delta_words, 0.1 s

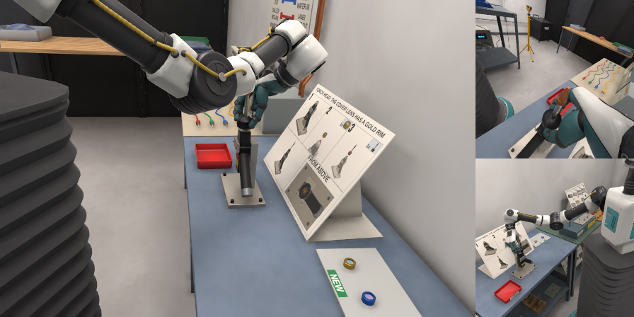R 40 300 857, -30 93 -22, -60 0 80, 38, tips 16 19 125, 24 72 125, 6 73 125, -10 43 56, -22 42 51. Base. Camera 507, 3 43 90, 100 -6 0

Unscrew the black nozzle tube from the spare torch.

R right 1 down 1 cw 19 open 5t500499500i500503500m500503500r500499500l501500500 B500500500
